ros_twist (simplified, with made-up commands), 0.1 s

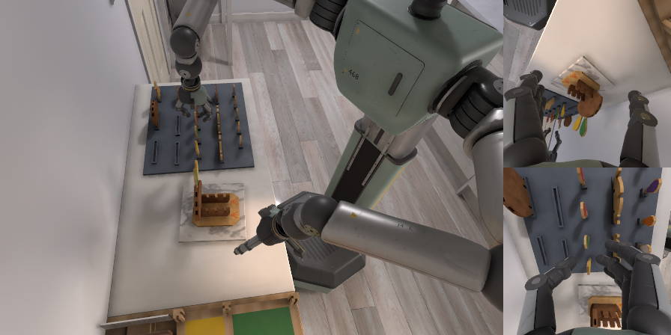R 451 -410 183, -4 -17 -99, -90 44 -3, 28, tips 0 -24 145, 23 35 147, 0 21 146, -23 34 147. L 503 84 185, 10 -41 -91, 97 24 0, 126, tips 0 76 145, 23 -74 147, 0 -74 147, -23 -74 147. Base. Camera 725 344 954, -34 -48 -81, -84 53 4

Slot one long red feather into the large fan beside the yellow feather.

right_twist: {linear: {x: -0.089, y: -0.188, z: -0.035}, angular: {x: -0.19, y: 0.17, z: 0.06}}
right_gripper: {position: 0.028}
right_thumb: {thumb_x: 0.000, thumb_y: 0.000, thumb_z: 0.000}
right_index: {index_x: 0.000, index_y: 0.000, index_z: 0.000}
right_middle: {middle_x: 0.000, middle_y: 0.000, middle_z: 0.000}
right_ring: {ring_x: 0.000, ring_y: 0.000, ring_z: 0.000}
left_twist: {linear: {x: 0.003, y: -0.001, z: -0.002}, angular: {x: 0.00, y: 0.00, z: 0.00}}
left_gripper: {position: 0.126}
left_thumb: {thumb_x: 0.000, thumb_y: 0.000, thumb_z: 0.000}
left_index: {index_x: 0.000, index_y: 0.000, index_z: 0.000}
left_middle: {middle_x: 0.000, middle_y: 0.000, middle_z: 0.000}
left_ring: {ring_x: 0.000, ring_y: 0.000, ring_z: 0.000}
cmd_vel: {linear: {x: 0.000, y: 0.000}, angular: {z: 0.00}}
